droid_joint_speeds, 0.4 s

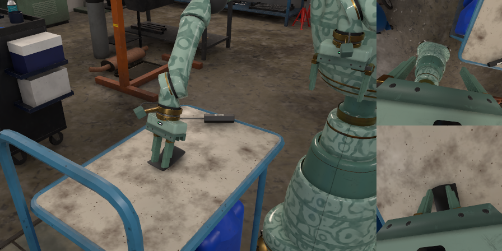R joints 72 37 -113 51 100 -36 41, 584 -371 782, 34 2 -94, -16 -98 -8, 32. L joints 67 8 -85 116 111 -128 150, 283 -27 969, 0 0 -100, 0 -100 0, 110. Torso joints 392. Camera 1173 146 1353, -70 -50 -51, -58 81 0

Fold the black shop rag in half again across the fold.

[0.14, 0.12, -0.06, 0.26, -0.13, -0.05, 0.22, 0.70, 0.00, 0.01, 0.00, 0.02, 0.00, 0.00, 0.01, 0.00, 0.000]
